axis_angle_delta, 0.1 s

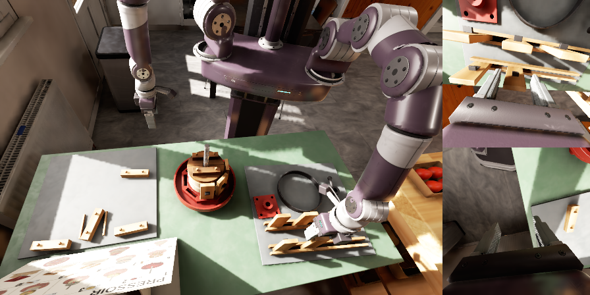R 202 -383 132, 0 0 -100, 95 32 0, 70. L 492 265 115, 0 0 -100, -28 96 0, 62. Base. Camera 744 -41 760, -60 -6 -80, -22 97 9

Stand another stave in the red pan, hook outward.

right position: 0.0 0.0 0.0
left position: 0.0 0.0 0.0; rotation: -0.59 -0.80 -0.08 0.1; gripper: 2.0
base: 0.0 0.0 0.0
